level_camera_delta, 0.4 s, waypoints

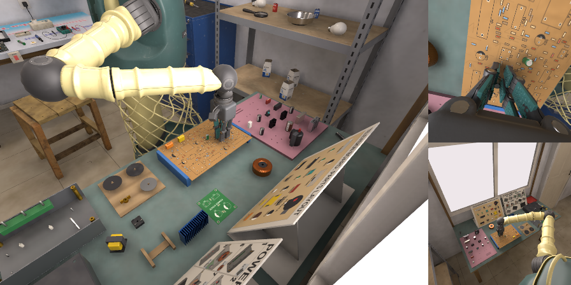R 30 573 672, 0 100 0, -68 0 73, 12. Base. Camera 629, 0 68 74, 100 0 0

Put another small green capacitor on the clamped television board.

R499499499500500501495
